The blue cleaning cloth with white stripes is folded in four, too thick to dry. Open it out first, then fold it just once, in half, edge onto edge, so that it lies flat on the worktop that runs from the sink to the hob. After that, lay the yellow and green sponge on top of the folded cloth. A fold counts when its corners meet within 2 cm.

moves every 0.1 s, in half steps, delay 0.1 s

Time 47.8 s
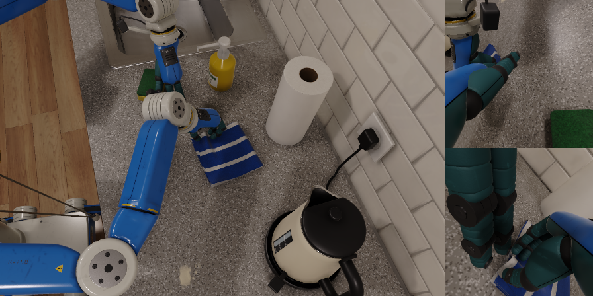C562 R501703368497600498590504543025t516532624i521572625m504572625e460662276 L476688397490597521458476587029t558397573i527358599m504348604e404650449

L499508498496500499500t497499501m500498497
L499520498493500496500i500499499m500498498
L497536495487500493500m500498497
L497546495484500492500m500498498
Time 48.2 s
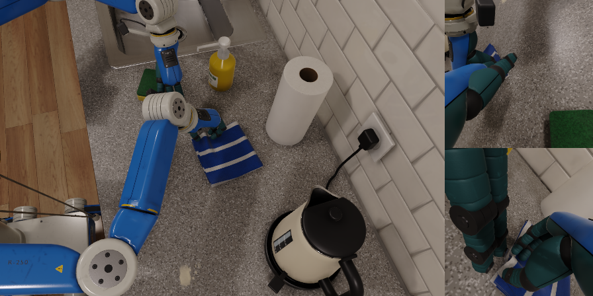C562 R501703368497600498590504543025t516532624i521572625m504572625e460662276 L476692397492598517457481588029t556396574i527356597m504347603e401653450

L498550493482500491500t501501500m500499498
L498544491486500492500m500501500
L502534486491500496500t500501500m500501500
L505522483t499500500
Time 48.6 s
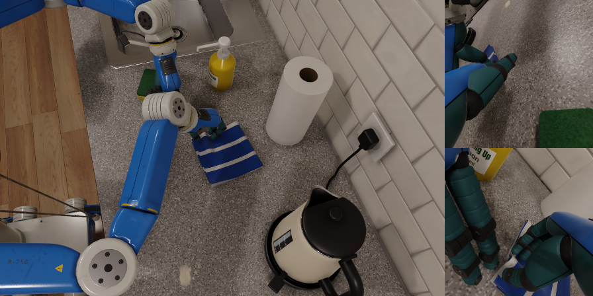C562 R501703368497600498590504543025t516532624i521572625m504572625e460662276 L476702395497600506456493590030t556397574i527356597m504347602e397660451

L510514478
L513508473
L512506476t500499500
L509504482
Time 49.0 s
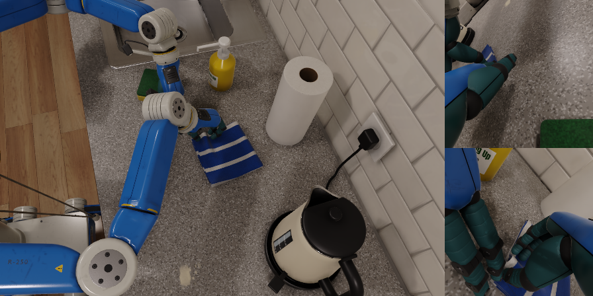C562 R501704368497600498590504543024t516532624i521572625m504572625e460662276 L479705391497600506457493590029t555396574i527356597m504347602e400662448

L503500488m500501502
hold
Lt501500500m499500500
Lm499498498
Lt499500500m499497497
